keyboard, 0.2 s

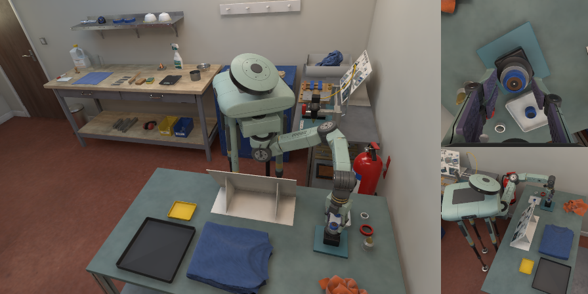R 377 1000 754, 0 100 -1, -69 1 72, 50. Base. Camera 1977, -6 59 80, 99 11 0

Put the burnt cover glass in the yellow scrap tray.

> f5 s1
